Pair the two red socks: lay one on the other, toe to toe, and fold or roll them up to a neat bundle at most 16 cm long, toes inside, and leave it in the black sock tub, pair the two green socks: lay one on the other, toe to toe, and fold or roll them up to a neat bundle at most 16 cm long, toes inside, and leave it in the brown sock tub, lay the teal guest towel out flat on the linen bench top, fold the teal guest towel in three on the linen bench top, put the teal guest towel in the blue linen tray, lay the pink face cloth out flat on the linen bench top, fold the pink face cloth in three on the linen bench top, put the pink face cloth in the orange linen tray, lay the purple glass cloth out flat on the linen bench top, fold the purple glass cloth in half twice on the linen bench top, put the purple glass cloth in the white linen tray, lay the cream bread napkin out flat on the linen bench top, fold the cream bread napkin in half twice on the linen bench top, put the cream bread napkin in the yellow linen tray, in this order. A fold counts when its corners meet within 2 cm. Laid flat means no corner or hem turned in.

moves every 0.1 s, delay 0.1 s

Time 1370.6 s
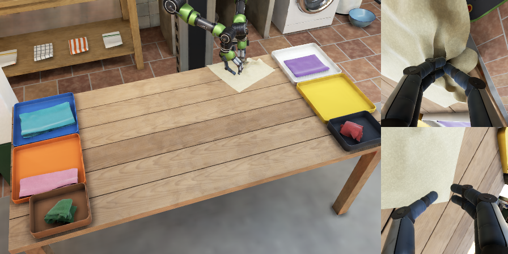C548 R559831658551581470570441460023t500479645i512519646m488519646e470748706 L573843700509597475538520590000t500506646i512494647m488494647e569744773

L492499500 B502505500
L493499500 B501504500
L495500501
L496500501 B500501500
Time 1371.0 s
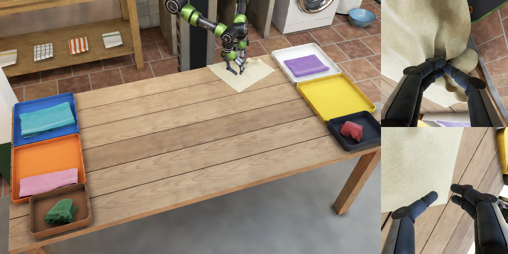C548 R561831657551581471570441460023t500479645i512519646m488519646e473748706 L573843700508597475538520590000t500506646i512494647m488494647e573745773

hold
hold
hold
R500500501
R505501502500500501500t500504500i500496500m500495500
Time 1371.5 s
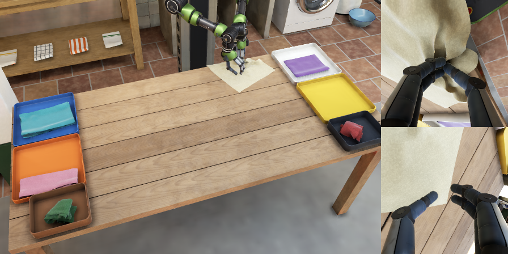C548 R562831658551581471570441460023t500479645i512519646m488519646e473748706 L572843700508597475538520590000t500506646i512494647m488494647e573745773

R511503503501500502500
R518506503502500503500m500496500
R523510504502500504500t500502499m500498499
R527514503503500504500t500510496i500493497m500492497
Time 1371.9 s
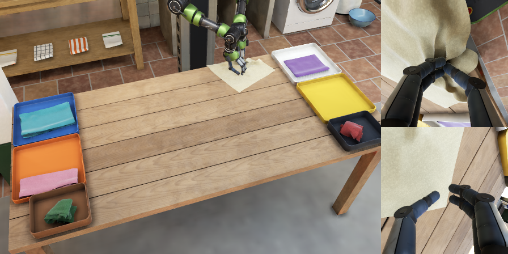C548 R565832658550582471571443459015t500483645i512516646m488515646e476748704 L572843700508597475538520590000t500506646i512494647m488494647e573745773

R527517501503499505500t500503499i500498499m500497499
R524520500503499504500t500508497i500493498m500493498
R520522498502499504500t500495503i500504502m500504502
R514519498t500502500i500499500m500499500
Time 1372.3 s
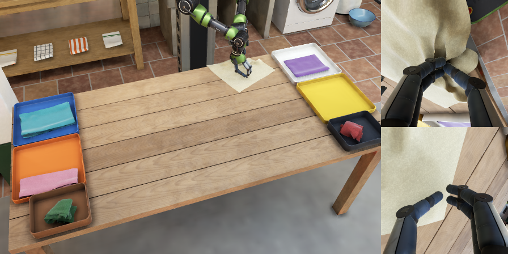C548 R574838659546585474574448458003t500490642i512511644m488509644e489745699 L572843700508597475538520590000t500506646i512494647m488494647e573745773

R509514498501500502500t500495503i500504502m500505502
R504508499
hold
hold
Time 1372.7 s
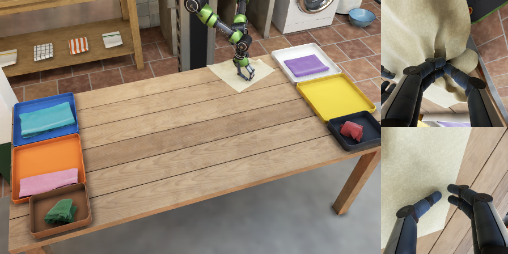C548 R577843658544586475575450458011t500486645i512514646m488513646e499741695 L572843700508597475538520590000t500506646i512494647m488494647e573745773

R499500500t500499500
hold
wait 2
R499500496500501500500t500498500
R498500491500502499500
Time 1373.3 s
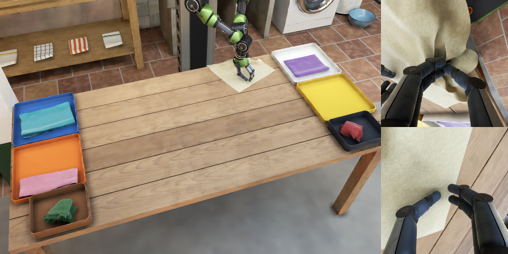C548 R577843658544587475575450458012t500485645i512514647m488514647e499740695 L572843700508597475538520590000t500506646i512494647m488494647e573745773

R497500483500504499500t500498501
R496500478500505500500
R494500476500506500500
R491500476500507500500
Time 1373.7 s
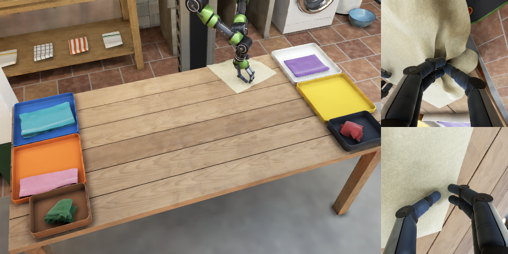C548 R577843652543586474573450454012t500485645i512514647m488514647e501739692 L572843700508597475538520590000t500506646i512494647m488494647e573745773

R486500478500508500500
R481500481499508500500
R477500485499509500500t500497501
R474499488500510500500
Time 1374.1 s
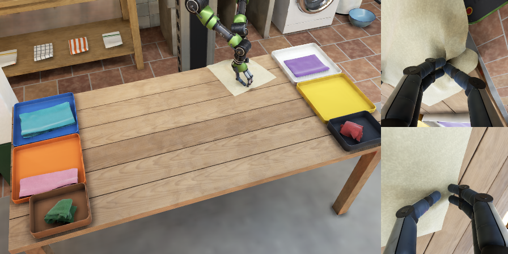C548 R573843645541586470569450448012t500485645i512514647m488514647e500739690 L572843700508597475538520590000t500506646i512494647m488494647e573745773

R473499491500510500500
R473500492500510500500
R474500494500509500500
R476500495500508500500
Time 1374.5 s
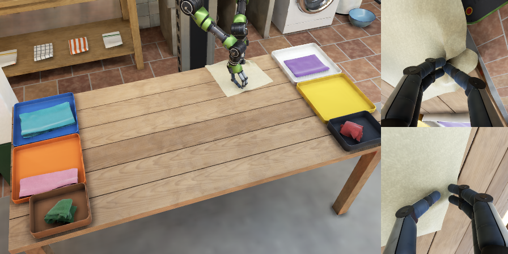C548 R564843641537586466563450441013t500484646i512514647m488514647e494742691 L572843700508597475538520590000t500506646i512494647m488494647e573745773

R479500497500507500500
R484500499
R489500500499503500500
hold
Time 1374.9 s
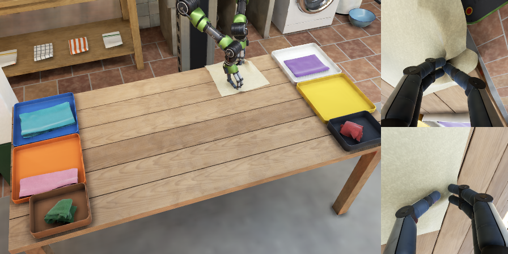C548 R558843640535586464559450437013t500484646i512514647m488514647e488744693 L572843700508597475538520590000t500506646i512494647m488494647e573745773

hold
hold
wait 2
R498500499 L499500500502500500500
R497500497500501500500 L499501500504500501500
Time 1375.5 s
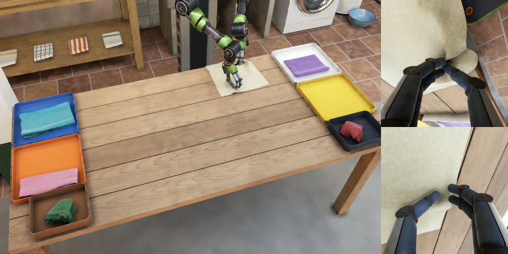C548 R557843640534586463558449437013t500484646i512514647m488514647e487744694 L572843700508597475538520590000t500506646i512494647m488494647e573745773

R496501494 L500502499506500502500
R496501492500502500500 L500503499508500503500
R496501491500502500500 L500504499509500503500
R496500491500502500500 L500504499510500503500
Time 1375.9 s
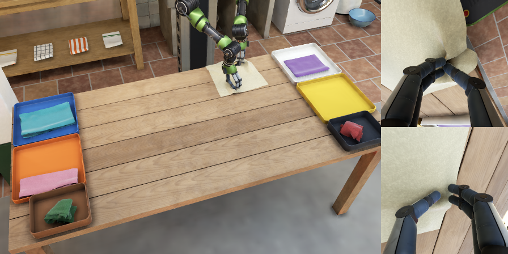C548 R557843639534586462558449436013t500484645i512514647m488514647e487744693 L572844700506598481538516591000t500506646i512494647m488494647e572745770

R496500493500502500500 L500504499508500502500
R497500494 L500503500506500502500
L499503500504500501500
L499503501
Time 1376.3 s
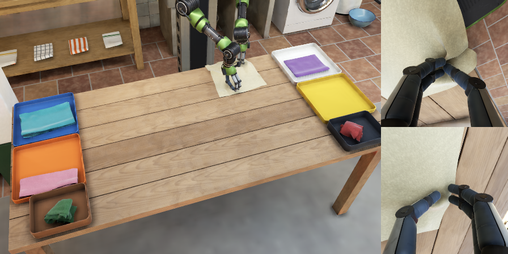C548 R556843636533586462556450434013t500484645i512514647m488514647e488744692 L572844699503599490537508592000t500506646i512494647m488494647e570747765

hold
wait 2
Lt500493496i500505498m500505497
Lt500500498i500500499m500500498
Lt500505499i500496500m500496499
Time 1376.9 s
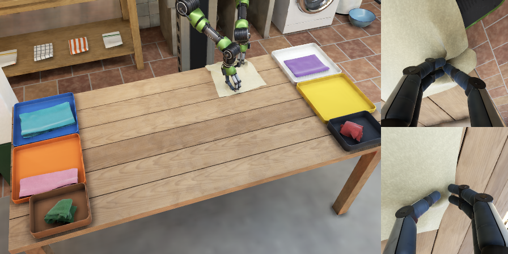C548 R555843636533587462556450434013t500484645i512514647m488514647e488744692 L572844699503600492537507593000t500506646i512494647m488494647e570747763

Lt500506500i500496500m500495500
Lt500506501i500496501
Lt500506501i500497500
Li500497501
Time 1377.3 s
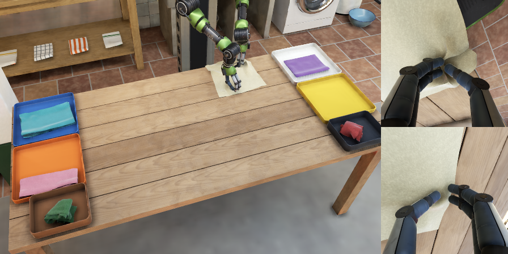C548 R555843636533587462556450434013t500484645i512514647m488514647e488744692 L572845699503600492537507593003t500509644i512490646m488489647e570747763

Lt500505502m500501500
Lt500505502m500501500
Lt500501500i500502499m500503499
Lt500495498i500506498m500506498
Lt500491497i500508497m500508497
Lt500502502i500500501m500498501
hold
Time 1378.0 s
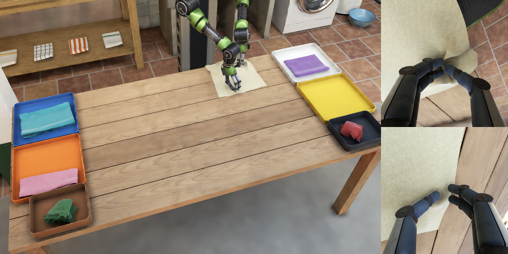C548 R555843636533587462556450434013t500484645i512514647m488514647e488744692 L572845699503600492537507593000t500507643i512492645m488493646e570747763

Lt500506503i500497502m500495501
Lt500506502m500498500
Lt500514501i500498501
Lt500513500i500498501
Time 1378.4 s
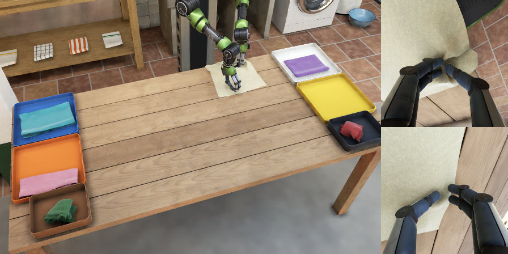C548 R555843636533587462556450434013t500484645i512514647m488514647e488744692 L572845699503600492537507593002t500509645i512490646m488489647e570747763

Lt500512499
Lt500513499
Lt500515500
Lt500519501
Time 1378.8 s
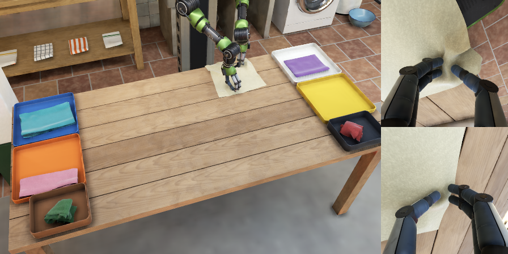C548 R555843636533587462556450434013t500484645i512514647m488514647e488744692 L572845699503600492537507593016t500522644i512490647m488489646e570747763

Lt500523501
Lt500527500
Lt500526499
Rt500498501 Lt500518500
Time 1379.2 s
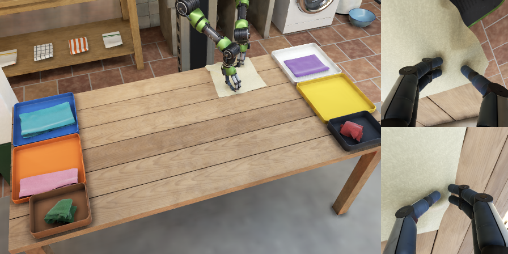C548 R555843636533586462556450434013t500484645i512514647m488514647e488744692 L572844699503600492537506593036t500542644i512489647m488489646e570747763

hold
Lt500509500
Lt500509499
hold
hold
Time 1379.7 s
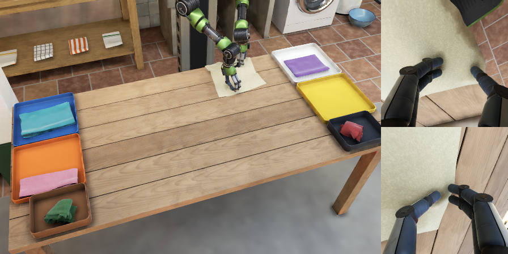C548 R555843636533587462556450434013t500484646i512514647m488514647e488744692 L572844699503600492537506593051t500557645i512489647m488489646e570747763

hold
Lt500504500
hold
hold
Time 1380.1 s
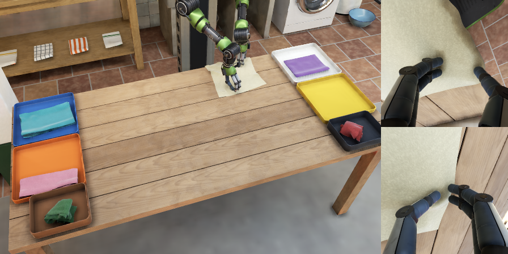C548 R555843636533587462556450434013t500484646i512514647m488514647e488744692 L572845699503600492537506593057t500563644i512489647m488489646e570747763

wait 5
R500493501 L500493501497498499500
R499486501 L501483501494495499500
R498480501t500499500 L503474499490491500500
R496479502500501500500t500501499 L505470499489488501500
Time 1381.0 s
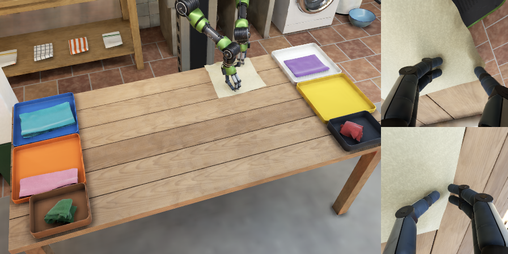C548 R555842636533587462556450434014t500483646i512514647m488514647e487744693 L572843699504599490535508593058t500564644i512488647m488489646e570747765

R496485502 L504477499491490501500
R497491501
Rt500501500
L500498499499499500500
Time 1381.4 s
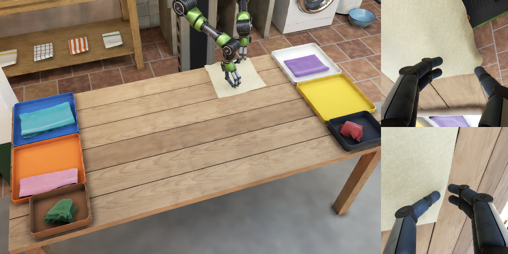C548 R554836636532587462556450434013t500484645i512514647m488514647e484745695 L574835699504598480525518595058t500564644i512488647m488489646e570745772

hold
hold
R497497501499501500500 L506493491495495502500t500492501i500497499m500496500
R494495500499502500500 L513487481491490504500t500484501
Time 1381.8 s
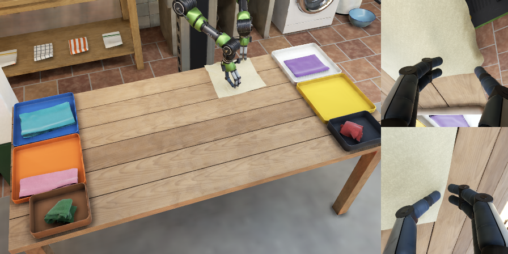C548 R554836636532587462556450434013t500484645i512514647m488514647e484745695 L574835698504598480524519595058t500564644i512488647m488489646e569745773

R492494499500503500500 L519484470488486506500t500485501m500497500
R490494498500504500500 L523485463487485506500t500486501
R489495498500504500500 L524488458486484506500t500487500
R488495498500504500500 L524492455486484505500t500488500
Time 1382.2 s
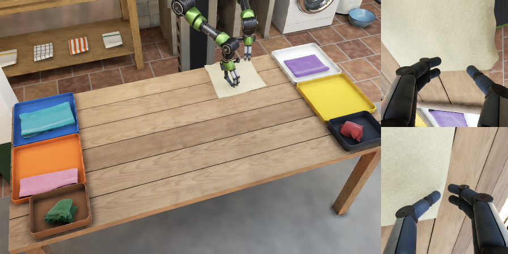C548 R552835635531586461554450432013t500484645i512514647m488514647e482746696 L579831690502595470511530595045t500548645i512486646m488486646e565745771

R487495499500504499500 L523497455488484504500t500488500
R487495499500504499500 L522500455489485502500t500488500
R486496499500504500500 L520504457491486500500t500488500
R486496499 L517506460493487499500t500488500
